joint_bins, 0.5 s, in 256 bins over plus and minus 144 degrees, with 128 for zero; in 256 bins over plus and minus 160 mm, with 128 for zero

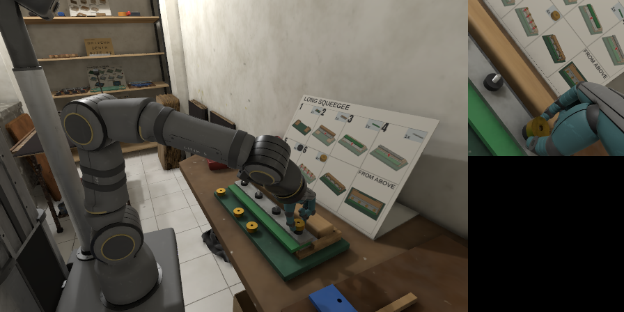R joints -9 -1 -40 107 35 54 -67, 446 -129 926, 0 0 -100, 94 33 0, 12, tips 12 22 105, 13 56 106, 5 37 62. Torso joints 386. Base. Camera 204 -505 1280, 24 88 -40, 96 -29 -5

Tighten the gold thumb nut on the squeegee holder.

132 121 141 135 98 113 179 0 129 138 123 130 119 123 128 128 125 128 128 128 128
